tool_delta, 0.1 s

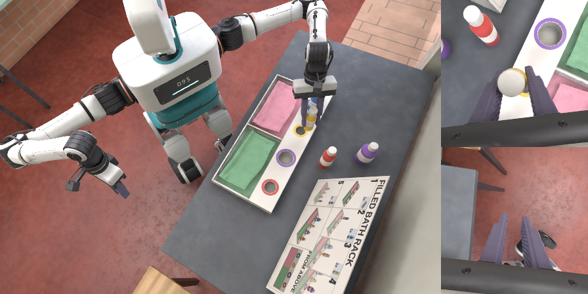R -411 858 250, 1 98 -18, -86 10 51, 22. L 220 926 503, 3 92 -39, -100 1 -4, 35. Base. Camera 1063, -10 91 41, 99 11 0

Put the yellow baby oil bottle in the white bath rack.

R500500500500500500500 L479517523500499497490 B500500500
